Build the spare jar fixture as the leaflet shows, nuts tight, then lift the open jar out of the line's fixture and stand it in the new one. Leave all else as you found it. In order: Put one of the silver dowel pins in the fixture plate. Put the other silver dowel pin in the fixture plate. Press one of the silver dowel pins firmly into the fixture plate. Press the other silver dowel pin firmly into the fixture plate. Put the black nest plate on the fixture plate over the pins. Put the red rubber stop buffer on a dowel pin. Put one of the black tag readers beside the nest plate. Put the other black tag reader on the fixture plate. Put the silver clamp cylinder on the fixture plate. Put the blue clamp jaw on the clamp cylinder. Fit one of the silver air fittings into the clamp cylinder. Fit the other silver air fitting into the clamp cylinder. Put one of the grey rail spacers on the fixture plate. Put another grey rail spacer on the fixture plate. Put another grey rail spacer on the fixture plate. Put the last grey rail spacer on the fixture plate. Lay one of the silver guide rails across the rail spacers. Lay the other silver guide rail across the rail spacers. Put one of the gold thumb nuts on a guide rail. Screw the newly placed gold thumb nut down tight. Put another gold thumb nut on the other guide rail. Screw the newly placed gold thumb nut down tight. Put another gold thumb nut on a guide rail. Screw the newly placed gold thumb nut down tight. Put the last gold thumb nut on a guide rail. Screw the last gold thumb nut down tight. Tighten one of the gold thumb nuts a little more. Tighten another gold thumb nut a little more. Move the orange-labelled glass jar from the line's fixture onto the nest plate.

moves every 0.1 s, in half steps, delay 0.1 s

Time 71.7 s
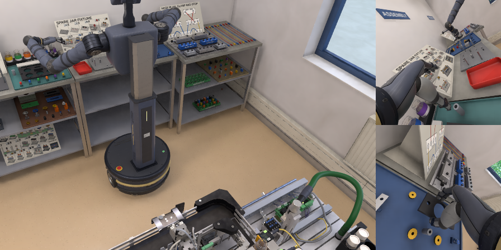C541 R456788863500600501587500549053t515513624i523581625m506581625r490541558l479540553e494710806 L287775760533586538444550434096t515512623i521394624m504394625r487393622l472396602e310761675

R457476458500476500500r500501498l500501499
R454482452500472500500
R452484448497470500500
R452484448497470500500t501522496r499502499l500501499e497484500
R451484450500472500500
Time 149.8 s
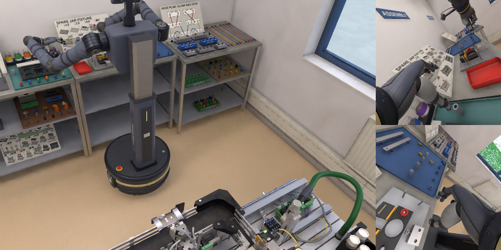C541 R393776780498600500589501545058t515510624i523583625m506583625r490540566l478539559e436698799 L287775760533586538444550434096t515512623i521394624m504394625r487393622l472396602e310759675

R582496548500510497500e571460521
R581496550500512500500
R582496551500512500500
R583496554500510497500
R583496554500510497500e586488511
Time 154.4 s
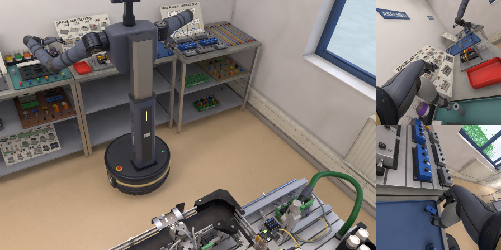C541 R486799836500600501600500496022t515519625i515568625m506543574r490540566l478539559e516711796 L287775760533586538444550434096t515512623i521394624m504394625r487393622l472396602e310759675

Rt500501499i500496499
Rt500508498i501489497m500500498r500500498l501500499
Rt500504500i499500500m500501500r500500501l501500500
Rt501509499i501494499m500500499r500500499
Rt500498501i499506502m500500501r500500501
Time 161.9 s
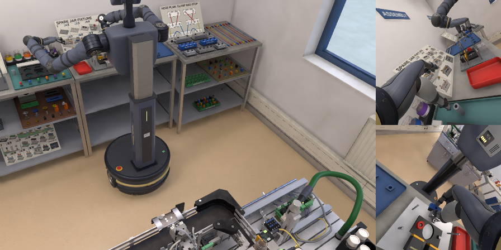C541 R377778779501600498558497419003t514535625i515561626m507545563r490543556l478542551e432712798 L287775760533586538444550434096t515512623i521394624m504394625r487393622l472396602e310761675

R460534476500510500500
R477548487500506500500
R493554497
R500546500
R502532501
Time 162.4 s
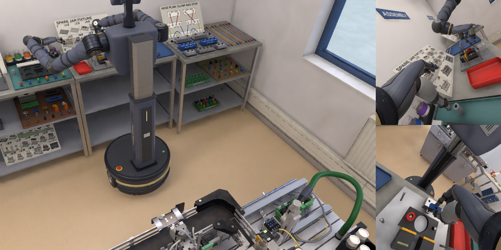C541 R369789775502600498552498414003t514535624i515561626m507545563r490543556l478542551e426719795 L287775760533586538444550434096t515512623i521394624m504394625r487393622l472396602e310761675

R500518500
hold
hold
hold
R503500500498502499500
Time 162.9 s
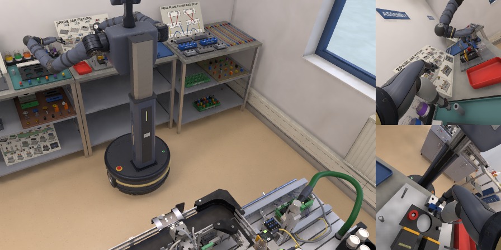C541 R369792775501600498552498415003t514535624i515561626m507545563r490543556l478542551e426721794 L287775760533586538444550434096t515512623i521394624m504394625r487393622l472396602e310761675

R501500498497506497500
R501502498
R500502500498504499500
hold
hold
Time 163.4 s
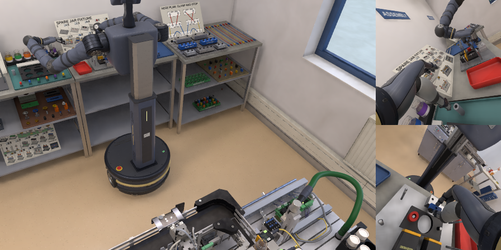C541 R370793774503600496549495413003t514535624i515561626m507545563r490543556l478542551e426722794 L287775760533586538444550434096t515512623i521394624m504394625r487393622l472396602e310761675

Rt502510497
hold
R500502500
R500504500
R500506500
R500504500
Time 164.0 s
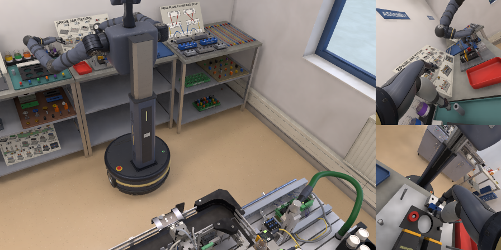C541 R369793774503600496549495413003t515535625i515560626m507545563r490543556l478542551e426722794 L287775760533586538444550434096t515512623i521394624m504394625r487393622l472396602e310761675

R500504500
R500504500
R500504500
R501504498
R501504498
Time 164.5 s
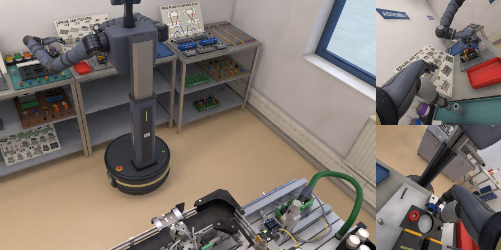C541 R369795774503600496549495413003t515535625i515560626m507545563r490543556l478542551e426723794 L287775760533586538444550434096t515512623i521394624m504394625r487393622l472396602e310761675

R501504498
R501504498
R500500500
hold
hold
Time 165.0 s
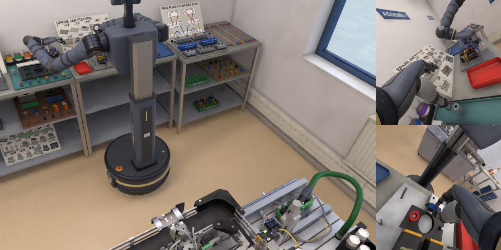C541 R369795774503600496549495413003t515534625i516560625m507545563r490543556l478542551e426723794 L287775760533586538444550434096t515512623i521394624m504394625r487393622l472396602e310761675

hold
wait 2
Rt501510498i501491498
Rt501504499i501496499
R500498500t500499500i500501500
Rt500498500i500502500
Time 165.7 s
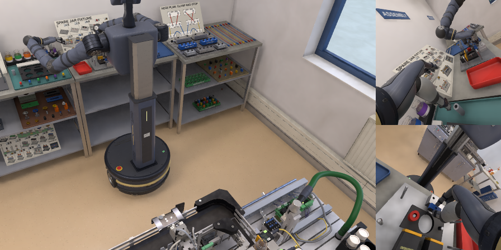C541 R369795774503600496549495413004t515534625i516560626m507545563r490543556l478542551e426723794 L287775760533586538444550434096t515512623i521394624m504394625r487393622l472396602e310761675

Rt500497500i500503500
Rt500496500i499504500
Rt500495500i499505500m500500502r500499502l500499502
Ri499503500m500498507r500500504l500498505
Rm500499504r500499504l500499504
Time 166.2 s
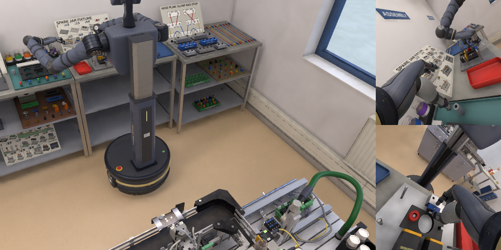C541 R369795774503600496549495413012t515528625i515566626m507545564r490542557l478541552e426723794 L287775760533586538444550434096t515512623i521394624m504394625r487393622l472396602e310761675

Rt500500499m500499507r500497504l500499502
Rm500500505r500498504l501498503
Rr500499504l501499503
Rr500501503l501499503
Rm499500502r500500502
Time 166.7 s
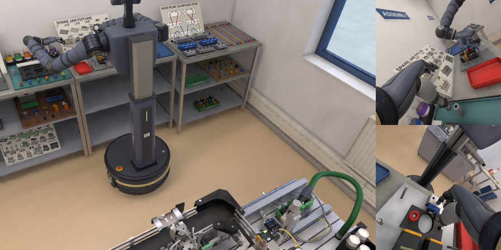C541 R369795774503600496549495413012t515528624i515567626m507543572r490540564l479539558e426723794 L287775760533586538444550434096t515512623i521394624m504394625r487393622l472396602e310761675

Rr500500502l500500501
Rl500501501
hold
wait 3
R500482500
R502462501
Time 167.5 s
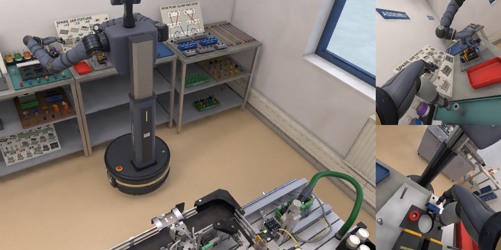C541 R369793774503600496549495413012t515528624i515567626m506543574r490540566l479539559e426722794 L287775760533586538444550434096t515512623i521394624m504394625r487393622l472396602e310761675

R504444501502498501500
R510434503500496500500
R527444514500492500500
R545464524502488501500
R562480532502484501500
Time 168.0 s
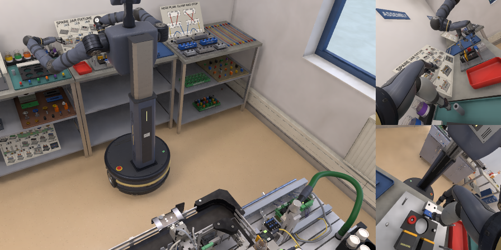C541 R375779777502600498554497416012t515528624i515567626m506543574r490540566l479539559e432713799 L287775759533586538444550434096t515512623i521394624m504394625r487393622l472396602e310761675

R572492538502480501500
R574500539502478501500
R575500540503478500500
R575498540501478498500
R575498540500478500500
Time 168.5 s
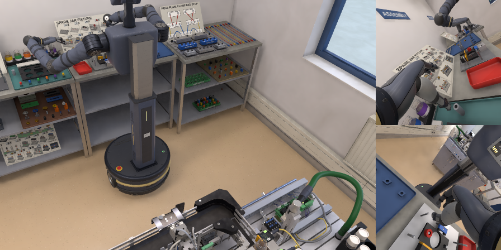C541 R395778788501600500570499428012t515528624i515567626m506543574r490540566l479539559e449709805 L287775760533586538444550434096t515512623i521394624m504394625r487393622l472396602e310761675

R576502543502478501500
R574504545503480500500e558486511
R574504542501484498500
R574506539500486500500
R574508539500486500500
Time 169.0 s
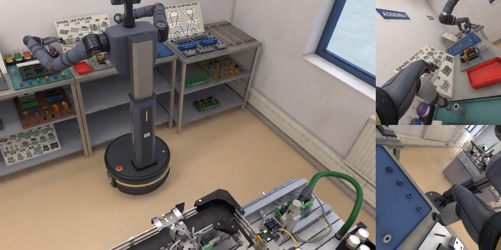C541 R416779800500600501581501442012t515528624i515567626m506543574r490540566l479539559e467707808 L287775760533586538444550434096t515512623i521394624m504394625r487393622l472396602e310761675

R575508540500488500500
R576510543501488498500
R574514545501488498500
R573516546501488498500e553498494
R573516546498488499500
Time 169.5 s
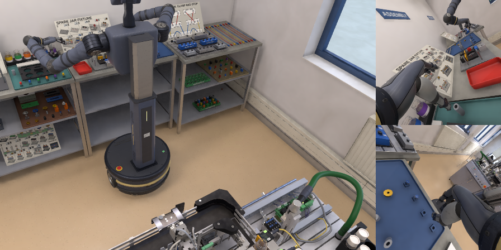C541 R437783812500600501588501452012t515528624i515567626m506543574r490540566l479539559e484707808 L287775760533586538444550434096t515512623i521394624m504394625r487393622l472396602e310761675

R561522539500490500500
R547534528501492498500
R526546513
R507552501
R500542497
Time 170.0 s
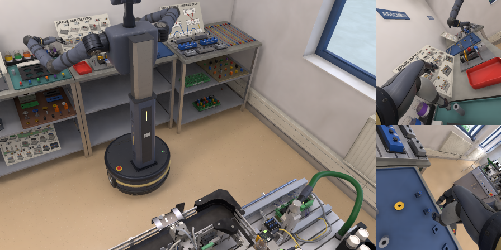C541 R448793818500600500590500457012t515528624i515567626m506543574r490540566l479539559e490711807 L287775760533586538444550434096t515512623i521394624m504394625r487393622l472396602e310761675

R500528500
R502514501
R500504500
hold
hold
R500500500
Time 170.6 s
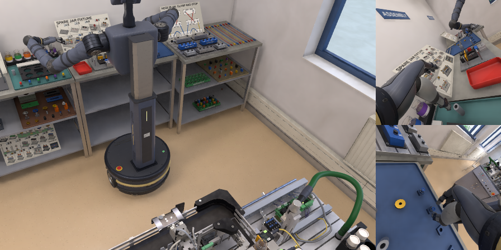C541 R448797818500600501590500457012t515528624i515567626m506543574r490540566l479539559e489713807 L287775760533586538444550434096t515512623i521394624m504394625r487393622l472396602e310761675

hold
R502502501
R502504501
R503506500
R503508500
R502510501
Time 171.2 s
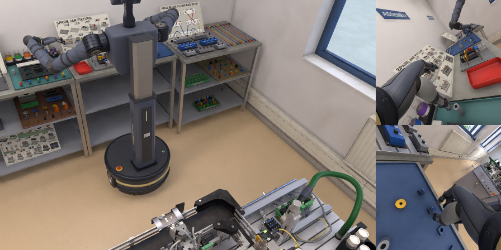C541 R448798818500600501590500457012t515528624i515567626m506543574r490540566l479539559e489714807 L287775760533586538444550434096t515512623i521394624m504394625r487393622l472396602e310761675

R500512500499500502500
R500512500
R500510500
R500508500
R500506500
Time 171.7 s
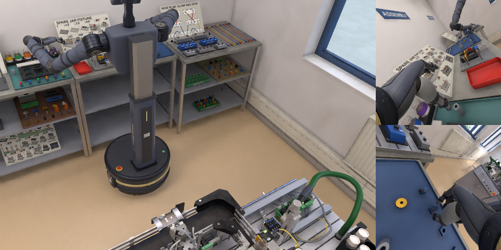C541 R448801818500600500590500457012t515528624i515567626m506543574r490540566l479539559e489715807 L287775760533586538444550434096t515512623i521394624m504394625r487393622l472396602e310761675

R501504498
hold
hold
Rt500501500i500496499
Rt500504500i501493499
Ri501494500
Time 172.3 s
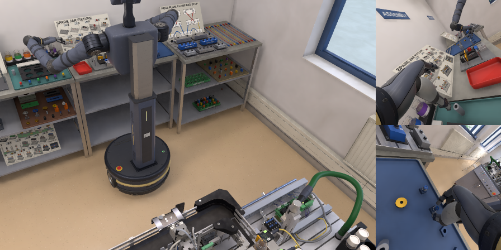C541 R448802818500600500590500457011t515528624i515565625m506543574r490540566l479539559e489716807 L287775760533586538444550434096t515512623i521394624m504394625r487393622l472396602e310761675

Rt500504500i500496500
Rt500503500i500496500
Rt500503500i500495500
Rt500503500i501495500
Rt500499500i500499500
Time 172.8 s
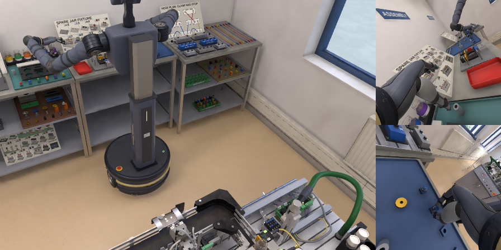C541 R448802818500600500590500457003t515533624i516558626m506543574r490540566l479539559e489716807 L287775760533586538444550434096t515512623i521394624m504394625r487393622l472396602e310761675

Rt501504499i501495498m500500499r500500499l500500499
Rt501507498i501493497m500500497r500500497l500500497
Ri501494498l501500497
Rt501508498i501494498m500500497r500500497
Rm500500497r500500497l501501498
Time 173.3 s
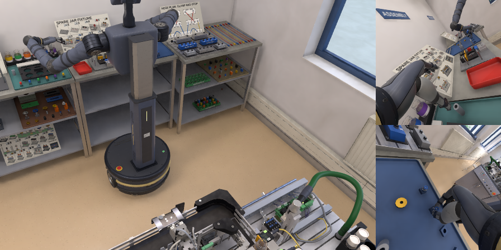C541 R448802818500600500590500457002t515533624i516557625m506543571r490540564l479539557e489716807 L287775760533586538444550434096t515512623i521394624m504394625r487393622l472396602e310761675

Rt500507498m500500497l500500498
Rm500500497r500500497l500500498
Rm500500497r500500497l500500498
hold
Rt501507498i501493498m500500497r500501498l500501498
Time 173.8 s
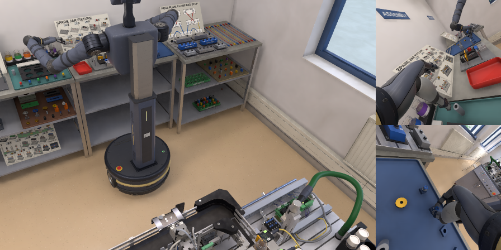C541 R448802818500600500590500457002t515534624i516557625m506544567r490540559l479540553e489716807 L287775760533586538444550434096t515512623i521394624m504394625r487393622l472396602e310761675

hold
hold
R500494500m500501499r500501499l500501500
R500488500
R500484500
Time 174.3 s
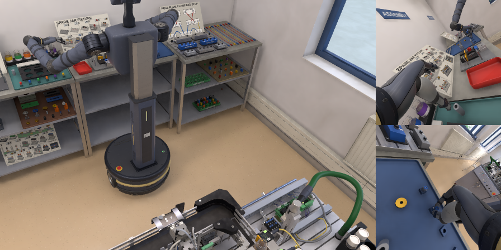C541 R448801818500600500590500457002t515534624i516557626m506545565r490542558l478541552e489715807 L287775760533586538444550434096t515512623i521394624m504394625r487393622l472396602e310761675

R500486500
R500484500
R500484500
R502488501
hold
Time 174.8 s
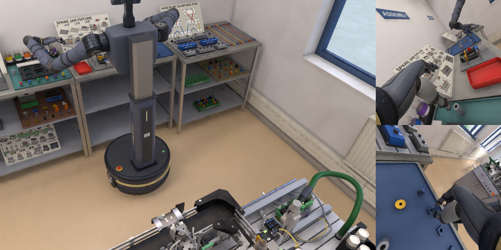C541 R448797818500600500590500457002t515534624i516557626m506545564r490542558l478541552e490713807 L287775760533586538444550434096t515512623i521394624m504394625r487393622l472396602e310761675

hold
R500484500e501484498
R500464500
R497442495
R493432487
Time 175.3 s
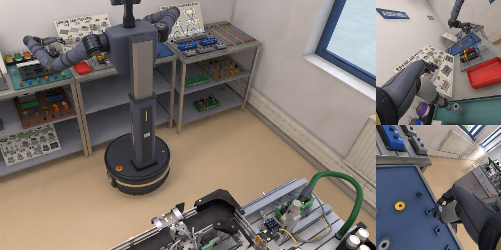C541 R448789818499600500590501457002t515534624i516557626m506545564r490542558l478541552e492709806 L287775760533586538444550434096t515512623i521394624m504394625r487393622l472396602e310761675

R476442478
R455462469
R443482459
R435492453
R432496450
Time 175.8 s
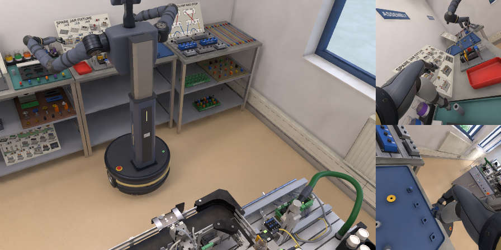C541 R436780809500600500590500457002t515534624i516557626m506545564r490542558l478541552e484706808 L287775760533586538444550434096t515512623i521394624m504394625r487393622l472396602e310761675

R432496450e434496506
R430496454500500500500
R428494455
R428494452
R428496452
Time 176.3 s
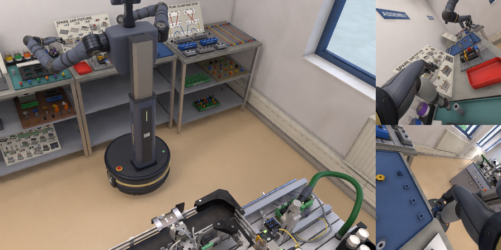C541 R416778795500600501590500457002t515534624i516557626m506545564r490542558l478541552e465706808 L287775760533586538444550434096t515512623i521394624m504394625r487393622l472396602e310761675

R429496451
R428496452
R428496449
R427498447e426502477
R429502448
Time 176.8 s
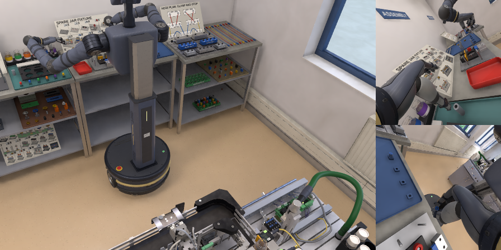C541 R396778782500600500590500457002t515534624i516557626m506545564r490542558l478541552e444707803 L287775760533586538444550434096t515512623i521394624m504394625r487393622l472396602e310761675

R429504451
R430506454
R431506455
R437512457
R443520462
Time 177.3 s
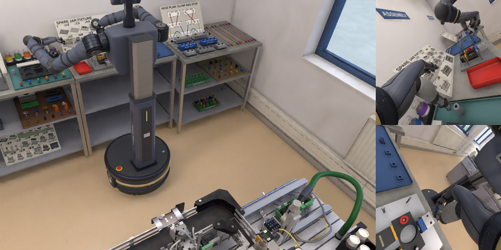C541 R376780769501600500590500457002t515534624i516557626m506545564r490542558l478541552e424711793 L287775760533586538444550434096t515512623i521394624m504394625r487393622l472396602e310761675

R463534475e467544474
R483544489e489558488
R497540497t502507499
R502528501e501530498
R502512501
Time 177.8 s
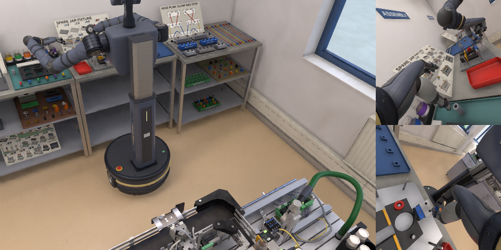C541 R371789765500600500590500457002t516534624i516557626m506545564r490542558l478541552e420723789 L287775760533586538444550434096t515512623i521394624m504394625r487393622l472396602e310761675

hold
R500500500
hold
hold
R500500500503500500500
R498500499504500501500e501510498
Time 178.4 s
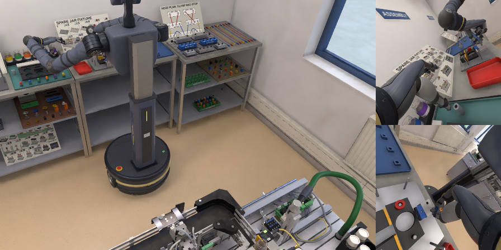C541 R371790765500600501590501457002t516534625i516557626m506545564r490542558l478541552e420723789 L287775760533586538444550434096t515512623i521394624m504394625r487393622l472396602e310761675

R498502499504500501500
Re503514500
hold
hold
hold
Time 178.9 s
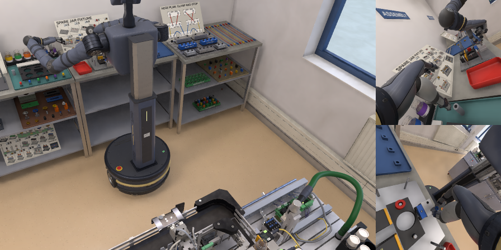C541 R371790765500600503590502457002t516534625i516557626m506545564r490542558l478541552e420726789 L287775760533586538444550434096t515512623i521394624m504394625r487393622l472396602e310761675

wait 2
R500502500
R501504498
R501504498
R501504498
R501504498
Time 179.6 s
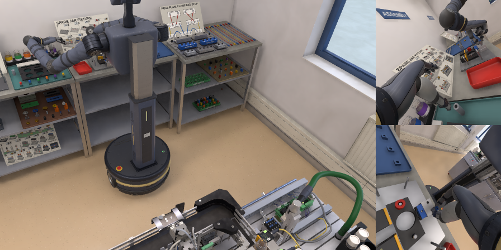C541 R371791765500600503590502457002t516534625i516557626m506545564r490542558l478541552e420726789 L287775760533586538444550434096t515512623i521394624m504394625r487393622l472396602e310761675

R501506498t500507498
R503506500
R503506500
R503506500502500501500
R502500501500500500500
